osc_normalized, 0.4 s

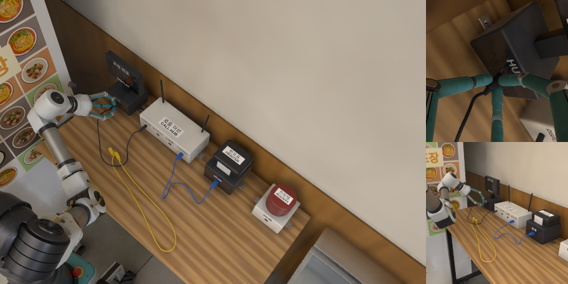R 629 111 49, 70 -22 -68, 14 -89 43, 9, tips 0 -14 201, 8 4 200, -8 5 200. Base. Camera -18 -569 1335, 48 18 -86, 49 -86 10

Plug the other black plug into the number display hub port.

[0.009, -0.001, 0.001, 0.000, 0.000, 0.000, 1.00, 0.000, 0.000, 0.000, 0.000, 0.000, 0.000, 0.000, 0.000, 0.000, 0.000, 0.000, 0.000]
